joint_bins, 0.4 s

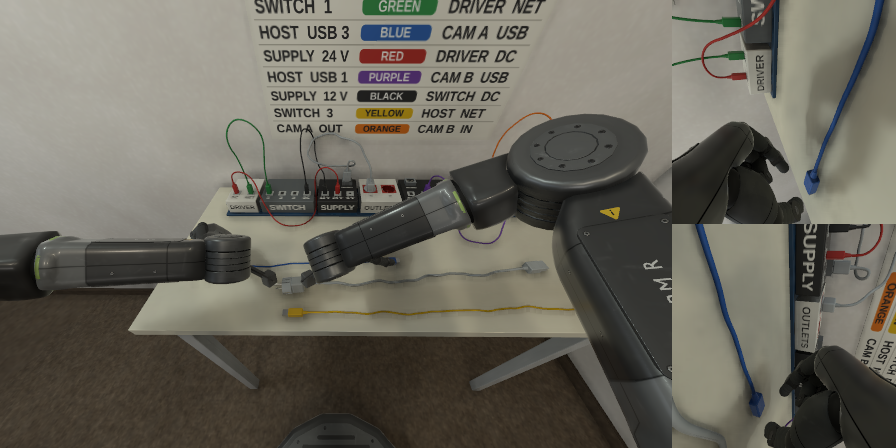R joints 115 7 -122 106 59 -104 78, 499 -123 38, 4 -77 -63, 100 6 0, 18, tips 15 23 124, 15 70 125, 6 43 74, -10 40 66, -21 39 59. L joints 102 48 -109 123 32 -109 57, 486 320 38, -2 78 -63, -100 -2 0, 17, tips 15 -24 124, 15 -70 126, 6 -43 74, -10 -40 66, -21 -39 60. Torso joints 182. Base. Head 0 35. Camera 164 2 466, 71 0 -70, 0 -100 0

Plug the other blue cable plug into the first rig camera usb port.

120 127 124 125 122 129 132 49 128 128 128 128 128 128 128 128 128 128 128 128 128 128 128 119 125 125 123 121 130 134 46 128 128 128 128 128 128 128 128 128 128 128 128 128 128 128 128 128 128 128 128 128
